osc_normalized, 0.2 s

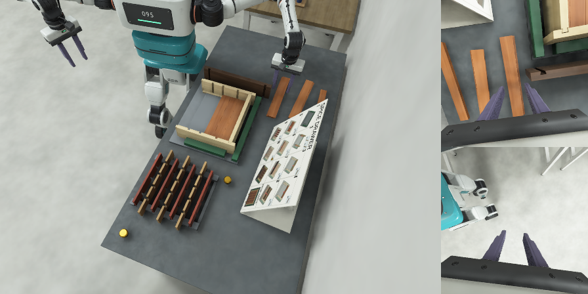R 328 -272 199, 0 0 -100, 87 -50 0, 47. L 144 588 51, 0 0 -100, -15 -99 0, 56. Base. Camera 1073 516 1021, -49 -11 -86, -23 97 0

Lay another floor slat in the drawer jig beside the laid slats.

[0.000, 0.000, 0.000, 0.000, 0.000, 0.000, 0.26, 0.007, 0.003, -0.065, 0.000, 0.000, 0.000, 0.13, 0.000, 0.000, 0.000]
